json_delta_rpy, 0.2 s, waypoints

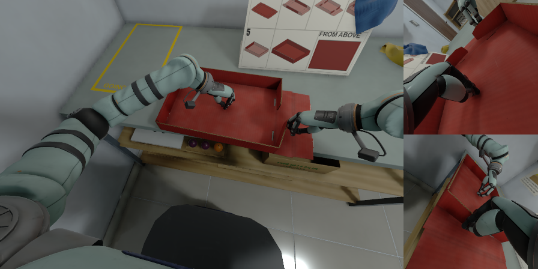R 457 -186 823, 4 13 -99, 33 93 14, 0, tips 10 41 102, 17 37 103, 3 42 106. L 543 23 794, 5 -17 -98, -25 95 -18, 0, tips 10 -41 102, 16 -36 103, 4 -43 105. Base. Head 12 48. Camera 196 15 1238, 44 14 -89, 20 -98 -5

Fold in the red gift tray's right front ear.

{"right": {"position": {"x": 12.1, "y": 25.0, "z": 0.3}, "rotation": {"roll": -0.2, "pitch": -0.2, "yaw": -2.5}, "thumb": {"thumb_x": 5.3, "thumb_y": 14.0, "thumb_z": -6.8}, "index": {"index_x": -0.6, "index_y": -8.6, "index_z": -4.6}, "middle": {"middle_x": 1.1, "middle_y": -7.0, "middle_z": -3.9}}, "left": {"position": {"x": -0.8, "y": 1.2, "z": -6.5}, "rotation": {"roll": 0.1, "pitch": 0.4, "yaw": -0.2}, "thumb": {"thumb_x": 5.0, "thumb_y": -12.8, "thumb_z": -6.0}, "index": {"index_x": -0.6, "index_y": 7.1, "index_z": -4.1}, "middle": {"middle_x": 0.5, "middle_y": 7.7, "middle_z": -3.0}}, "base": {"forward": 0.3, "left": 0.0, "turn_left": 0.0}, "head": {"pan": -0.2, "tilt": 0.0}}
